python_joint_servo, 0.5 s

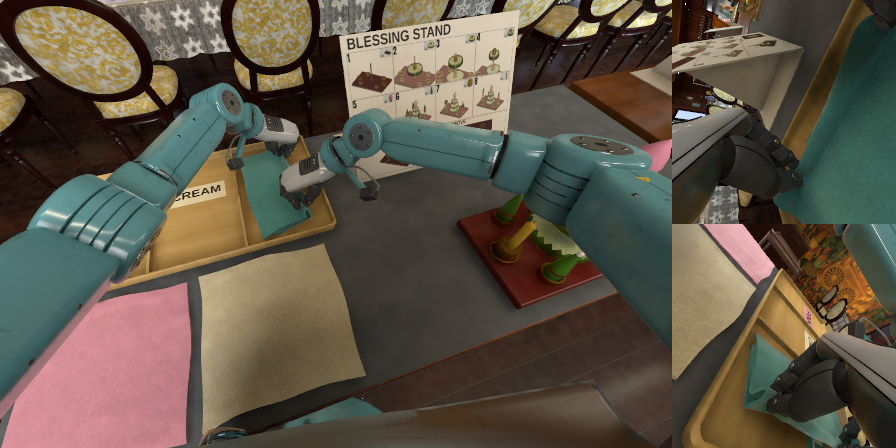R joints 78 22 -85 79 93 -43 -45, 546 12 39, 17 11 -98, 3 99 12, 0, tips 14 37 125, 21 52 126, 5 51 126. L joints 74 -2 -42 30 61 -50 -76, 716 43 38, 43 9 -90, -20 98 0, 0, tips 16 -37 125, 23 -51 126, 4 -49 126. Torso joints 263. Base. Head -8 55. Camera 157 -10 507, 57 -8 -82, -14 -99 0
right.servo_j([1.370, 0.392, -1.478, 1.376, 1.630, -0.748, -0.789])
right.gripper.move(0.000)
right.move_thumb(0.014, 0.037, 0.125)
right.move_index(0.021, 0.052, 0.126)
right.move_middle(0.005, 0.051, 0.126)
left.servo_j([1.296, -0.028, -0.732, 0.516, 1.073, -0.878, -1.331])
left.gripper.move(0.000)
left.move_thumb(0.016, -0.037, 0.125)
left.move_index(0.023, -0.051, 0.126)
left.move_middle(0.004, -0.049, 0.126)
torso.move(0.263)
base.move(0.000, 0.000, 0.000)
head.move(-0.139, 0.961)

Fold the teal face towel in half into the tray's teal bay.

right.servo_j([1.361, 0.413, -1.468, 1.377, 1.644, -0.756, -0.817])
right.move_thumb(0.018, 0.064, 0.114)
right.move_index(0.019, 0.033, 0.118)
right.move_middle(0.005, 0.042, 0.121)
left.servo_j([1.323, -0.075, -0.723, 0.424, 1.084, -0.847, -1.371])
left.move_thumb(0.018, -0.064, 0.114)
left.move_index(0.019, -0.034, 0.118)
left.move_middle(0.005, -0.040, 0.121)
